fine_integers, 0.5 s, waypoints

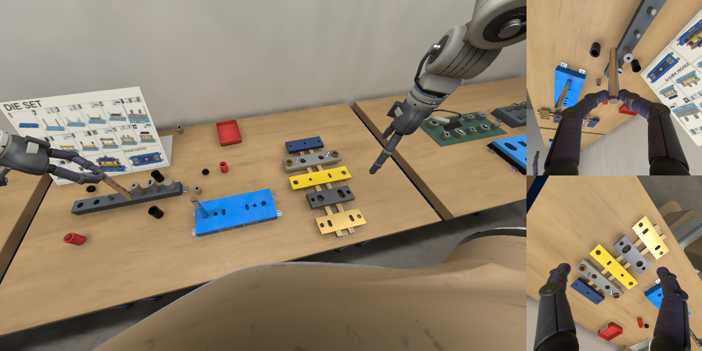R 329 -403 235, 0 0 -100, -70 71 0, 126, tips 0 -74 146, 0 74 147. L 430 340 230, 20 -34 -92, 87 49 1, 12, tips 0 14 145, 0 -15 146. Base. Head -13 56. Camera 87 -16 599, 54 -13 -83, -23 -97 0
32860,-40258,23505,11963,-29039,-24,12610,0,-7442,14610,0,7372,14670,43012,33985,22973,13989,23937,-2720,1182,0,1371,14536,0,-1471,14598,0,0,0,-2288,9829

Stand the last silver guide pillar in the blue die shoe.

32878,-40349,23465,11967,-29045,-30,12610,0,-7436,14613,0,7360,14675,38553,13859,21973,16967,22138,-3603,41,0,-304,13748,0,997,13405,1,-21,-2,-2288,9829
